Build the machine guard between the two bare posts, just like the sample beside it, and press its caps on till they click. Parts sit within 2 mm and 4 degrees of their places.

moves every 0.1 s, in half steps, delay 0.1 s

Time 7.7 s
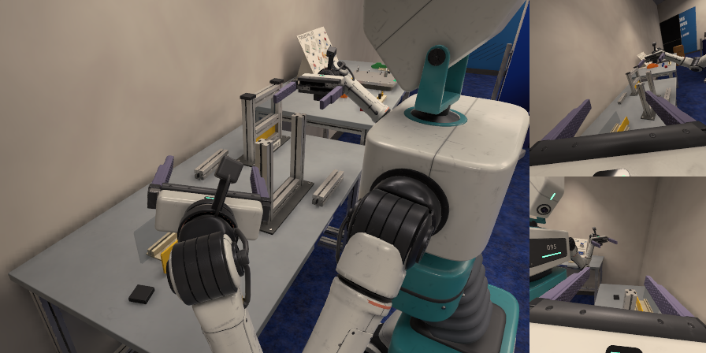C529 R522578490448507415415505553128e611615515 L477572385491510599598520507128e506637313

hold
B499500498
B498500491
B496500481
B494500472
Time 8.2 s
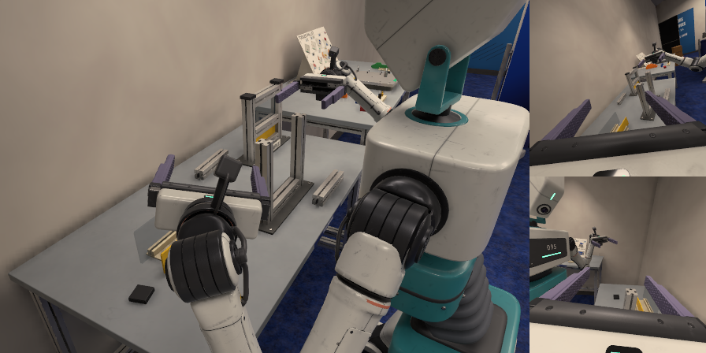C529 R524578491446507416416505554128e613615514 L478572387492510599598520505128e505637314

R501500501 L501500501 B492500464
B490500456
B489501448
R503500500 B487501441
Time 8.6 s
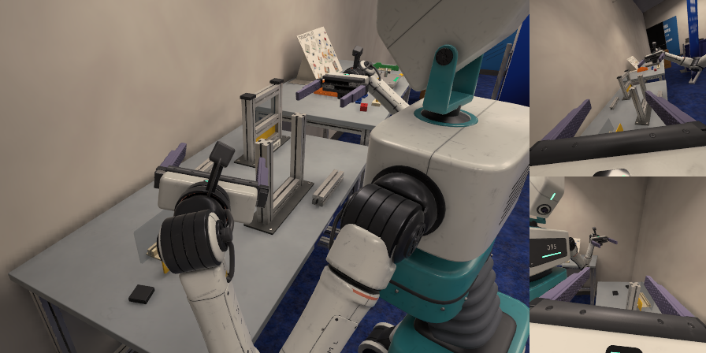C529 R539578495436507423423505564128e628615509 L481572398504510599598520494128e500637321

L499500502 B486501435
B485501430
B484501426
R500500500 B483501423
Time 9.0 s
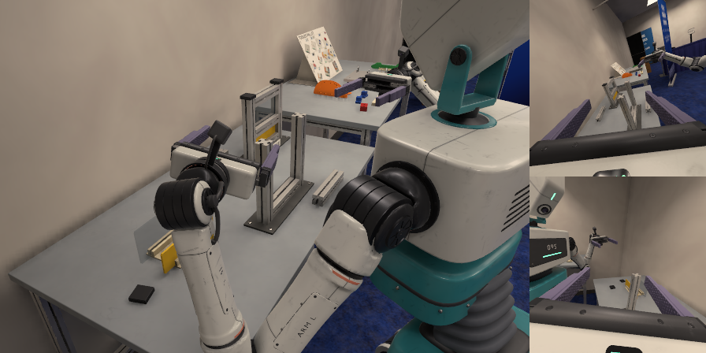C529 R566578499422507438438505578128e655615494 L489572415524511596594520474128e493637335

B483501421
B483502419
L500500500 B482502419
B482501420
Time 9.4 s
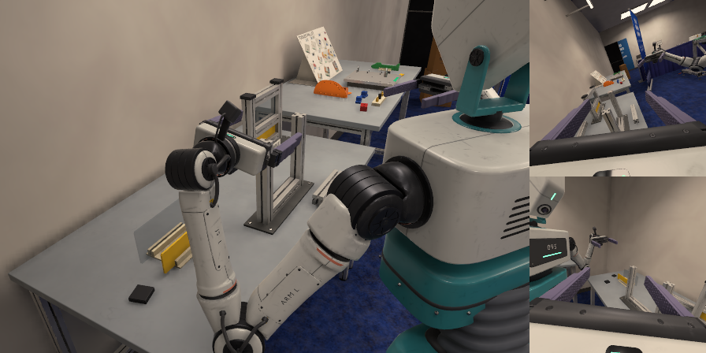C529 R603578494408507461462505592128e690615462 L506572435550511586584520449128e487637359

B483501422
B484501425
B485501429
R498500500500500500500 B486501435
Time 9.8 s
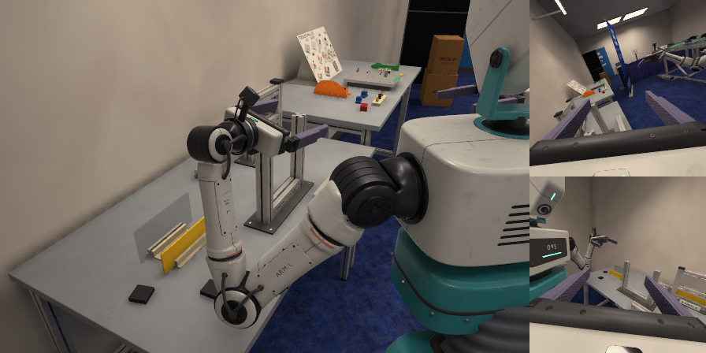C529 R628578484402507481481505598128e705615439 L521572446566511574572520433128e487636374

R500500500 B487501441
B489501447
L498500498 B490500454
R498500500 B492500462
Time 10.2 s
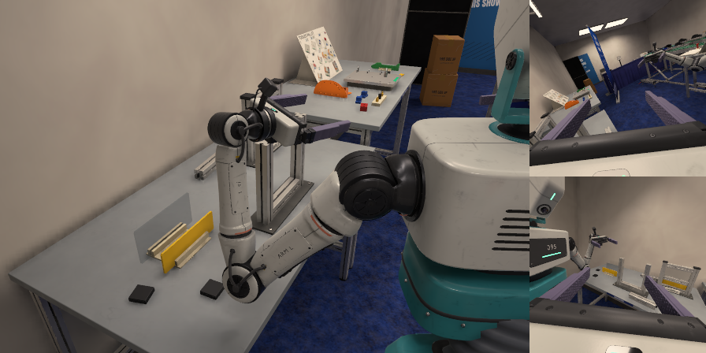C529 R650578471400507500500505600128e718615408 L537572454579511560558520421128e491637391

R498500500 B494500471
B496500480
B497500489
R498500501 L498500499 B500500498
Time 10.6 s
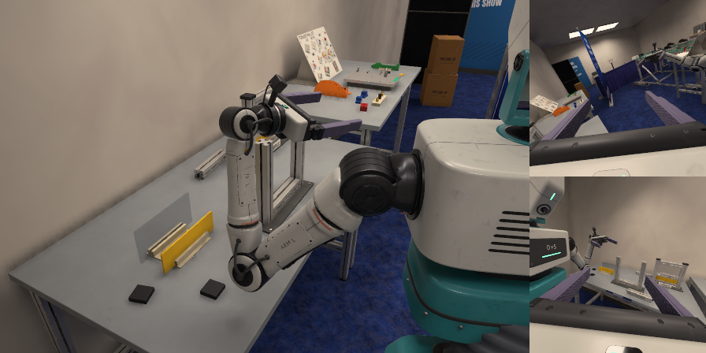C529 R656578466400507507507505600128e720615399 L543572456583510555553520417128e492637396

L498500499 B507500509
B516500521
R499502504 B524501533
B531501543
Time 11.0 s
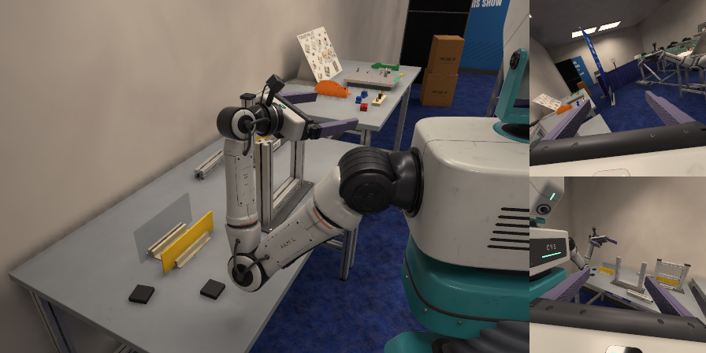C529 R652578472400507502503505600128e720615405 L540572457580510559556520420128e492637396

L498502500 B538502552
R498500502500498500500 B544502560
B548503567
L498500500 B552504573
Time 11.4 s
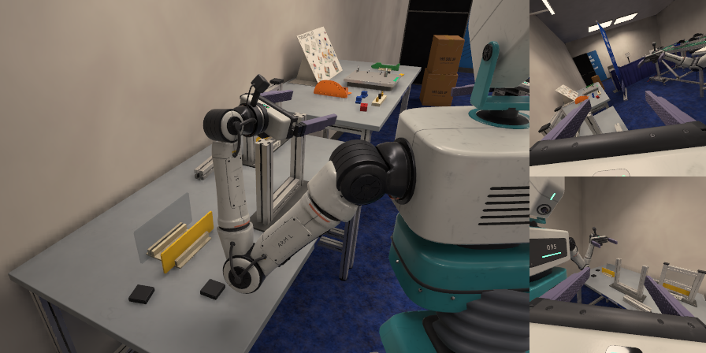C529 R634578497401507485485505599128e712615439 L526572463570510571569520430128e489637395

R498500500 B554504576
B556504577
B556504577
B554504576
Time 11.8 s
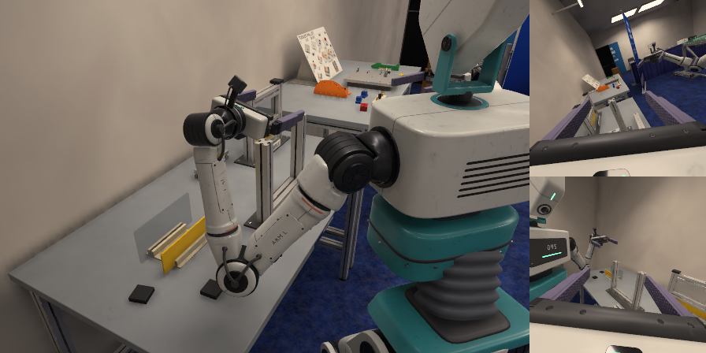C529 R598578528409507460460505591128e685615498 L502572468549511587584520450128e484637392

B551504572
B547503566
B543502559
B537502551
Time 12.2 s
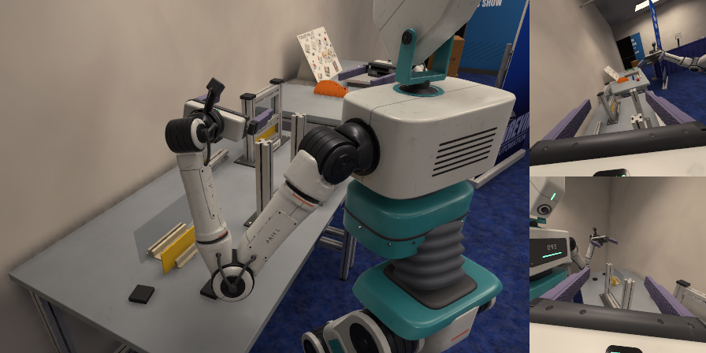C529 R564578546419507442442505581128e656615534 L483572467530511595593520468128e481637389

B530501542
R503498499 L500500500 B522501532
B514500520
R503500499500502500500 B506500508
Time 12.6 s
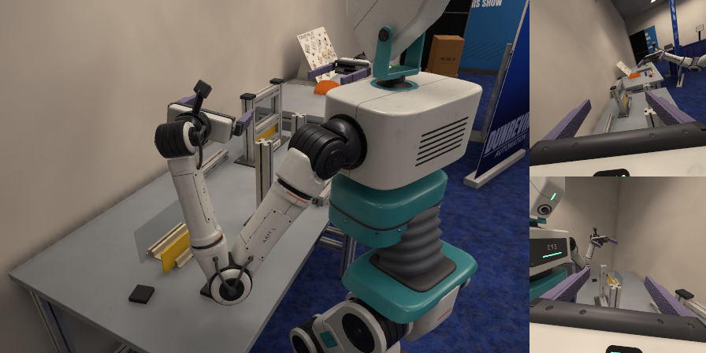C529 R548578551425507434434505575128e642615548 L474572465521511597595520478128e480637388

R503500499 L502498501
hold
hold
R500500500
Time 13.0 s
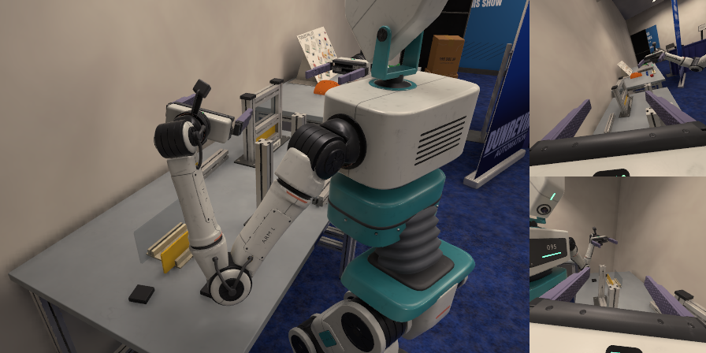C529 R547578552425507434434505575128e640615549 L474572465520510597596520478128e480636388

hold
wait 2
R502514492505498496497 L496514500495500502496
R508532482511496493490 L492532498487502502486
R512554470519494488500 L486554497479502504500
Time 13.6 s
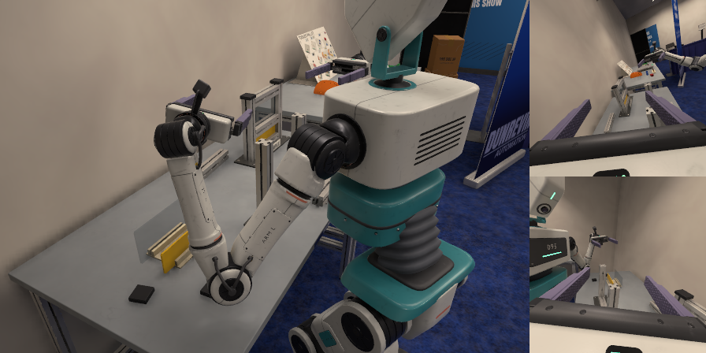C529 R548580550426510434434504575128e641615549 L473574465520513597595520477128e480636387

R517570461524492482489 L480572495471504507475
R520578456526490478500 L478582494467504506500
R520580456526490478493 L476584493467504506489
R519580458526490478500 L477582492467504506500e499480465
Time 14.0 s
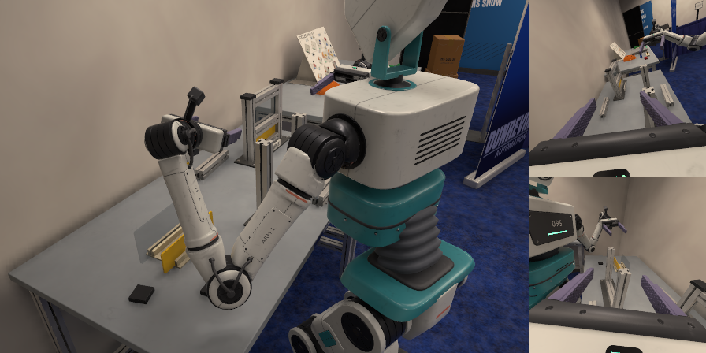C529 R551596542432532433430500571104e647614547 L469590464522534591594518470093e480634382

R515582460528490479492 L477582492466502508490e499466449
R512582463528488479500 L475582491466502508500e496464454
R508582465526490478493 L475582491466504508489
R504584468526490478500 L475582491467504506500e488468473
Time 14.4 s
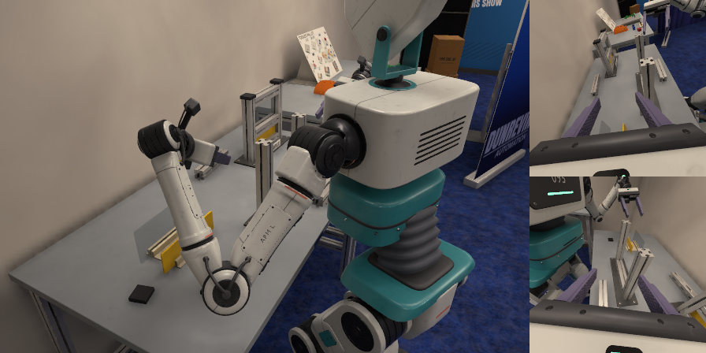C529 R554611534443552437425498566096e650614546 L465606462522555581592515464082e480629374

R504584468528490479493 L476580489467502506490e487454463
R501582470528490479500 L476580489466502508500e484452468
R499582474528490479493 L476578489467504509489e480458482
R492584477528490479500 L474578490468504507500
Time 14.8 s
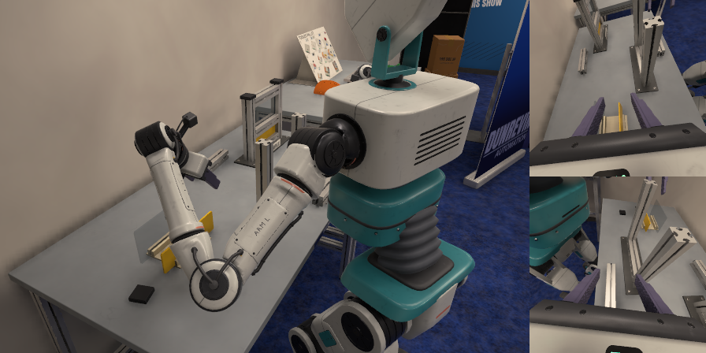C529 R555632527459575447419497559075e647615546 L459626460521577561590509458051e476618367

R489582478527490481493 L474578490468502507490
R488580480525490480500 L476576489468502507500
R489576482525492480500 L477570487468504507496
R489558487521494484500 L480554491475502507500
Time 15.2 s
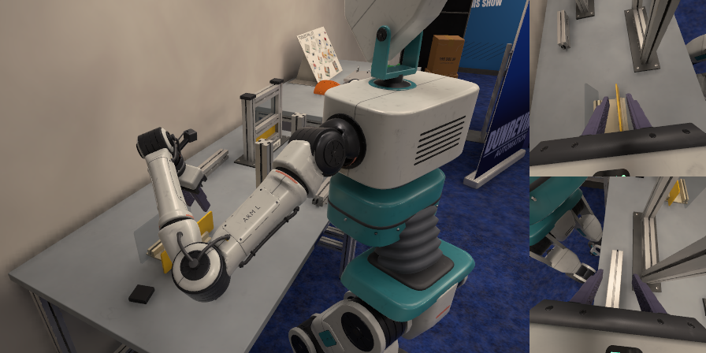C529 R553650522475589461415499552068e637619547 L454643457518590540589502454036e469608367

R493538492515496490500 L488536493485500506500
R498518496 L495516497494500503500
R501506498503500499503 L498504499
R501502498500500500500
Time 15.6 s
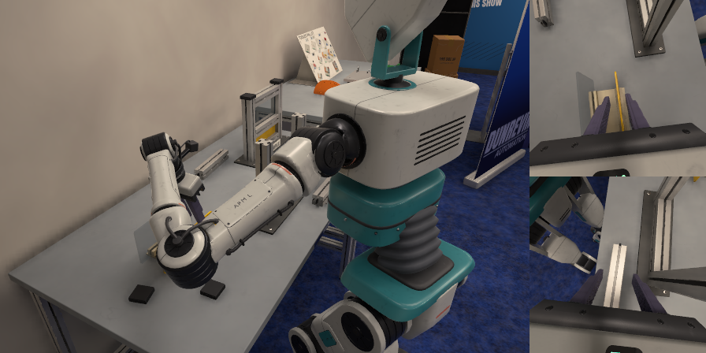C529 R551657520482593469413500550068e634620547 L451650456516594530588500453036e466604368

R500500500
hold
R500498500500500500495
hold
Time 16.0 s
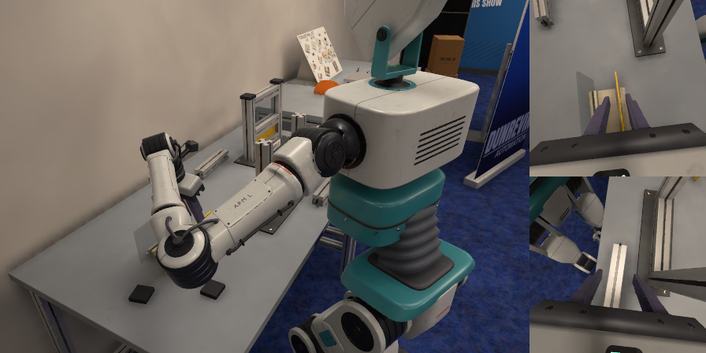C529 R551657520482593469413500550071e634620547 L451650456516594530588500453036e467604368

R500500500
hold
hold
L500516500
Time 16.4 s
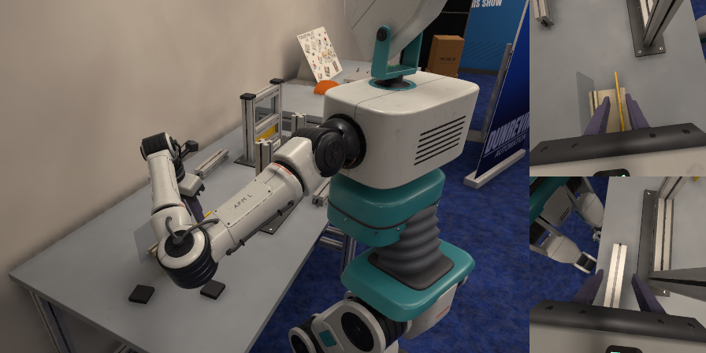C529 R551657520482593469413500550066e634620547 L451650456516594530588500453036e467604368

L500532500498502499500
L498542499
L498542499
L501536498
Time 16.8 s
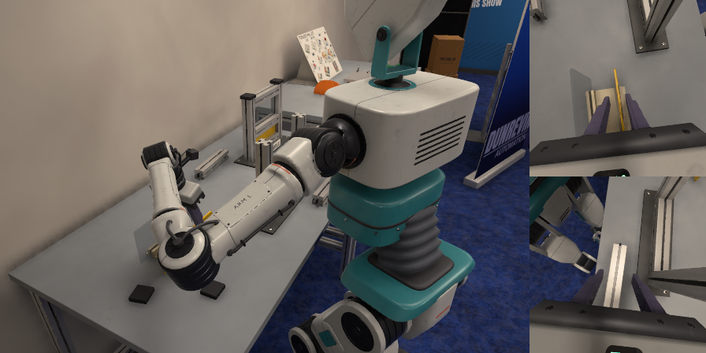C529 R551657520482593469413500550066e634620547 L451658456517594529588499452036e468606367

L500526500502500501500
L500514500
hold
hold
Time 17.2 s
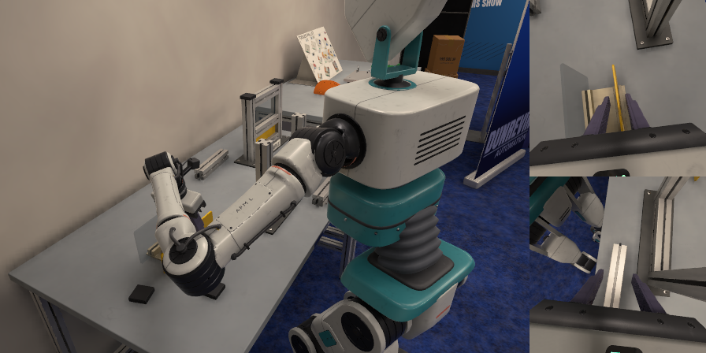C529 R551657520482593469413500550066e634620547 L451661456516594530588500452036e469608367

L500500500500500500464
hold
hold
hold
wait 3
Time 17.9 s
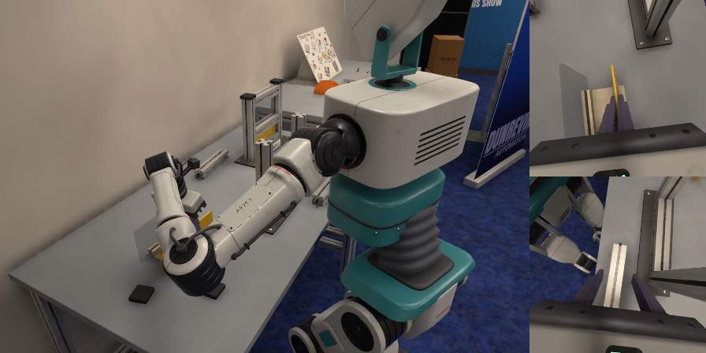C529 R551657520482593469413500550066e634620547 L451661456517594530588500452004e469608367

hold
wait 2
L496478502
L495456504
L489438524
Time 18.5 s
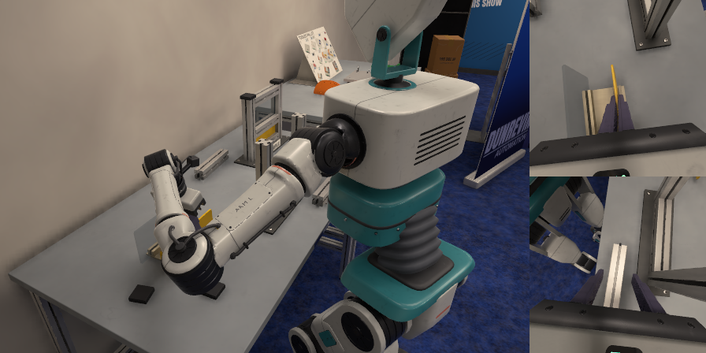C529 R551657520482593469413500550066e634620547 L451657456517594529588499452004e468606367

L483430543
L490436542e455426530
L495448536e468448528
L498456536e479494534
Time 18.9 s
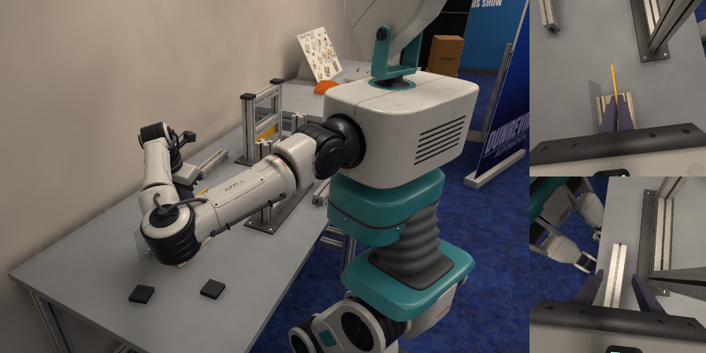C529 R551657520482593469413500550066e634620547 L449645463516594529588500452004e460595372

L504448537
L519428540
L531410543
L534404542500500500500e471490576
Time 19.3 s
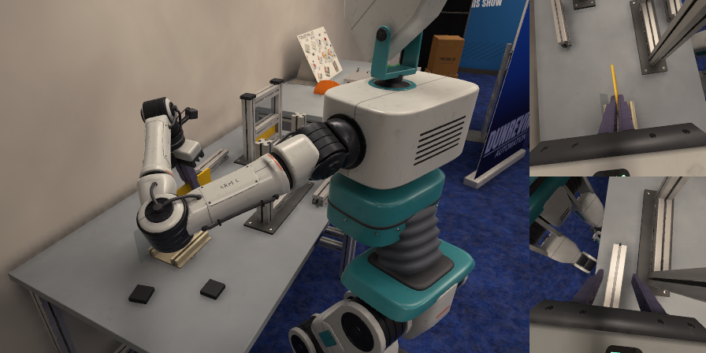C529 R551657520482593469413500550066e634621547 L452629473516594530588500452004e454598387

L534406542e472464567
L534404542e474452566
L533402544e478446563
L533404544e483438566
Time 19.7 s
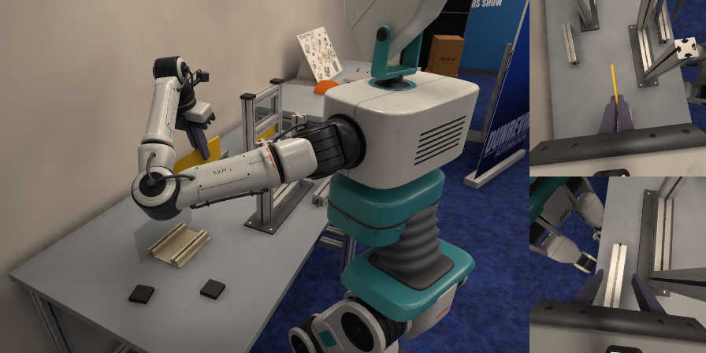C529 R551657520482593469413500550066e634621547 L459611481516594529588500452004e449592398

L533404544e489432565
Re498500499 L534404542e495424557
L540408543e502416549
L554422547e508420551
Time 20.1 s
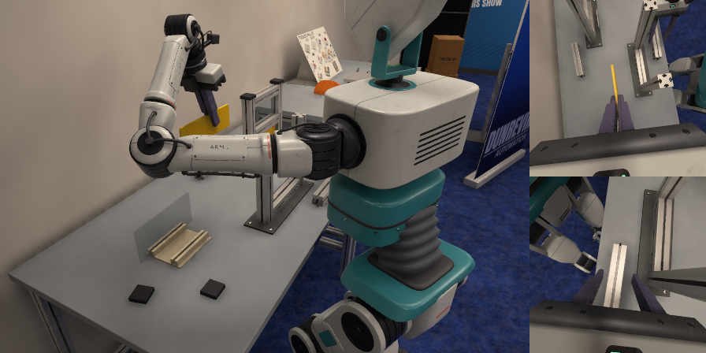C529 R551657520482593469413500550066e633621547 L467588491517594529588499452004e447572415

L569444548e513426542
L585476546e514442533
L595500542e512466539
L599512540
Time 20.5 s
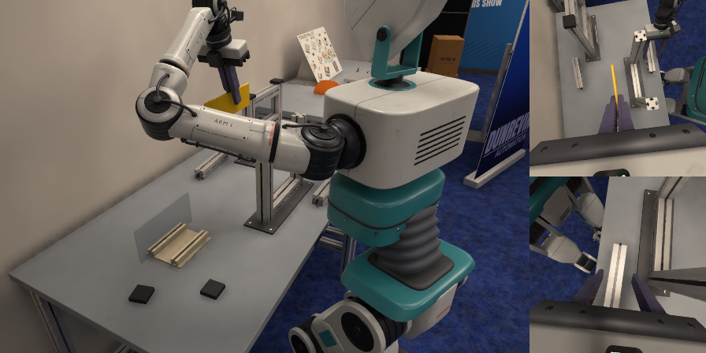C529 R551657520482593469413500550066e633621547 L482581500516594529588500452004e449561422

L601516541
L601516541501500498500
L596518538
L587520533
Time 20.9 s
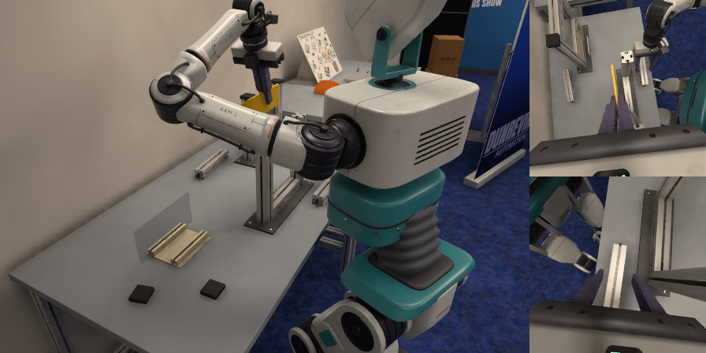C529 R551657520482593469413500550066e634621547 L504584509516594530588500452004e453557435

L570524526
L541530516
L515530506
L502516501
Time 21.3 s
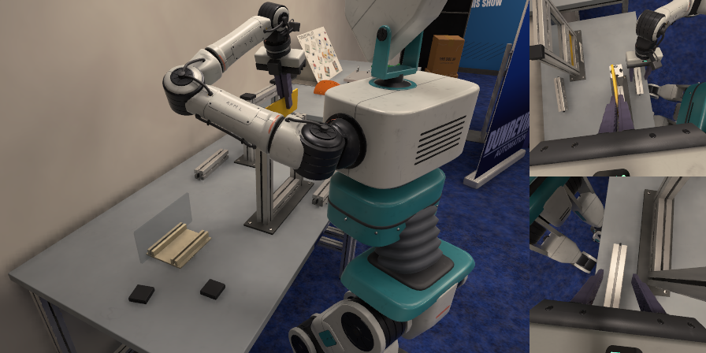C529 R551657520482593469413500550066e634621547 L517590514516594530588500452004e457557445

hold
hold
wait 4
L504508498
L506516494
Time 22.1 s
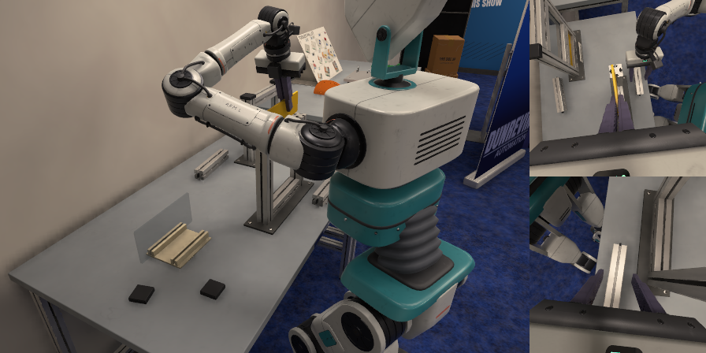C529 R551657520482593469413500550066e634621547 L517591514517594530588500452004e457558445

L503520495499500502500
L500520500
L500518500
L500516500
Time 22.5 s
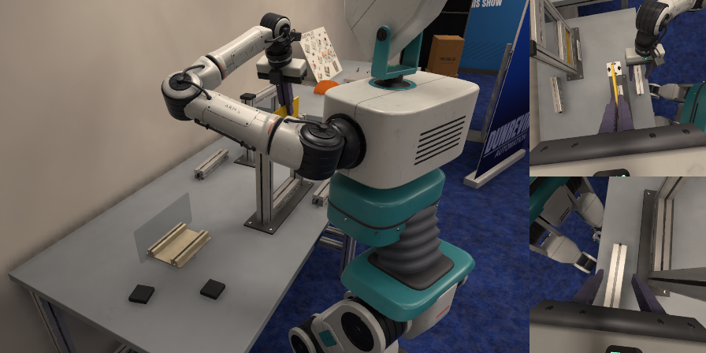C529 R551657520482593469413500550066e634621547 L518596514516594530588500452004e456559445

L500510500
hold
hold
hold
L500518500
